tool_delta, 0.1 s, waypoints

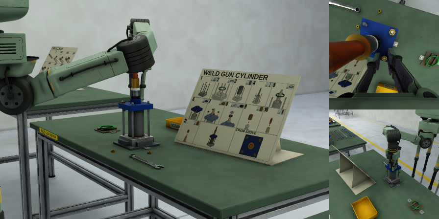R -98 234 1701, -3 99 -15, -77 7 64, 19. Base. Camera 408, 0 17 99, 100 0 0

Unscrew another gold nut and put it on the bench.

R500501500500500515500 B500500500
